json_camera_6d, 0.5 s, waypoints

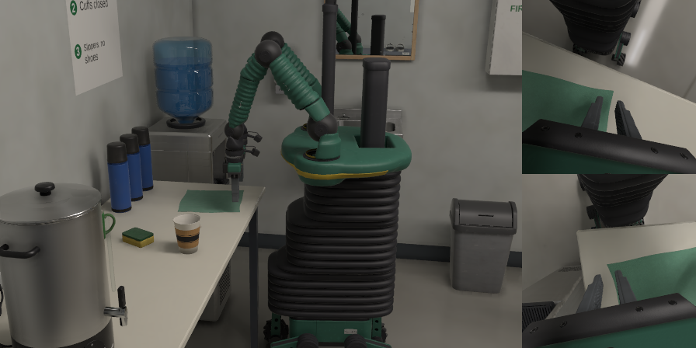R -86 13 2514, 1 95 32, -3 32 -95, 26. L -96 87 2295, 1 95 32, -3 32 -95, 26. Base. Camera 875, -1 -95 -32
{"right": {"position": [-0.086, 0.013, 2.514], "rotation": [0.999, 0.006, -0.032, -0.032, 0.323, -0.946], "gripper": 0.026}, "left": {"position": [-0.096, 0.087, 2.295], "rotation": [1.000, 0.001, -0.030, -0.028, 0.320, -0.947], "gripper": 0.026}, "base": [0.000, 0.000, 0.000]}

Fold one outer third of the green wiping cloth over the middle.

{"right": {"position": [-0.077, 0.059, 2.501], "rotation": [1.000, 0.002, -0.024, -0.023, 0.323, -0.946], "gripper": 0.026}, "left": {"position": [-0.085, 0.117, 2.329], "rotation": [1.000, 0.000, -0.026, -0.025, 0.319, -0.948], "gripper": 0.026}, "base": [0.000, 0.000, 0.000]}
